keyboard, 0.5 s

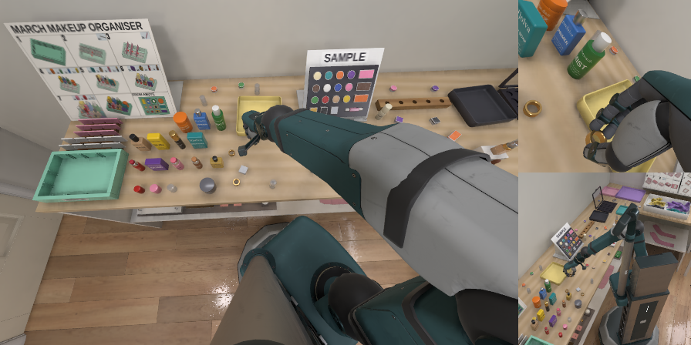R -21 515 324, 0 100 1, -42 -1 91, 15, tips 15 30 125, 22 59 126, 4 61 125. Base. Head 52 69. Camera 605, 0 93 36, 100 0 0

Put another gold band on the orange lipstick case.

> d89 r27 s8 e10 x14 thumb 1 3 -1 index 0 -2 -1
